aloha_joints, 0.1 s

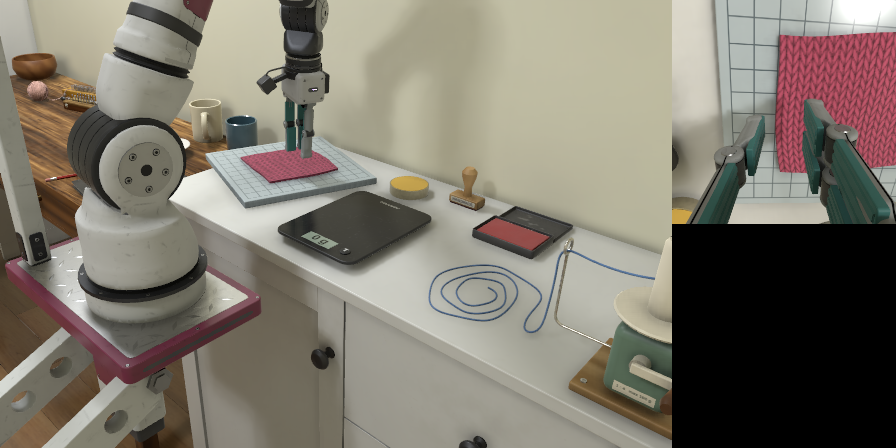R joints 9 24 29 118 -12 40 45, 746 133 82, 1 7 -100, 31 95 7, 30. Torso joints 314. Camera -35 -693 494, 65 61 -46, 69 -73 0
[0.152, 0.411, 0.509, 2.052, -0.208, 0.703, 0.793, 0.25, 0.314]

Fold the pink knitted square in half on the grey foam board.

[0.137, 0.430, 0.499, 2.053, -0.222, 0.675, 0.806, 0.25, 0.314]
